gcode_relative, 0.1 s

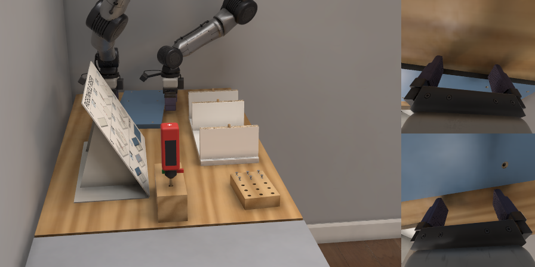R 300 -63 806, 0 0 -100, 64 -77 0, 94. L 468 79 805, 0 0 -100, 65 -76 0, 94. Base. Camera -1131 1452 1477, 61 -71 -36, -76 -65 -1

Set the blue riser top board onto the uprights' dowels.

T1 G91 G1 X1.3 Y1.1 Z-4.0
T2 G91 G1 X-0.3 Y-0.7 Z-4.3
